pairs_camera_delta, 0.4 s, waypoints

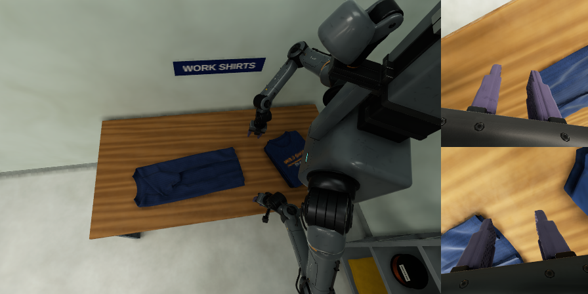R 207 -75 1298, -11 43 89, 98 18 4, 53. L 207 298 1138, -24 24 94, -86 -51 -9, 35. Base. Camera 1271, 8 -44 -89

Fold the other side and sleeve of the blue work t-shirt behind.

R: position x=-45 y=+23 z=+4 rotation rx=+0.3 ry=-1.9 rz=-8.2 grip=-5 | L: position x=-18 y=-64 z=+31 rotation rx=-0.2 ry=+0.7 rz=-17.5 grip=+4 | base forward=+0 left=+0 turn_left=+0.0
